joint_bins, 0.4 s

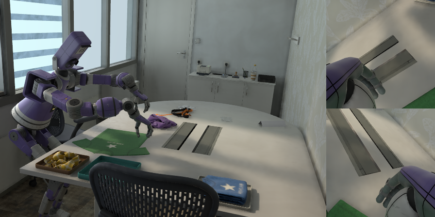R joints 106 26 -64 59 69 -60 -3, 713 -122 114, 0 0 -100, 85 52 0, 36, tips 15 21 124, 21 72 125, 4 72 125, -12 74 122. L joints 116 42 -74 101 56 -81 57, 611 144 191, 0 0 -100, -100 0 0, 36, tips 15 -21 124, 21 -72 126, 4 -73 125, -12 -73 122. Torso joints 330. Base. Camera 1245 -1916 782, -22 94 -26, 97 24 6

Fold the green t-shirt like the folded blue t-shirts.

121 122 128 118 126 138 122 97 128 128 128 128 128 128 128 128 128 128 128 128 102 132 118 111 108 164 123 96 128 128 128 128 128 128 128 128 128 128 128 128 129 128 128 128
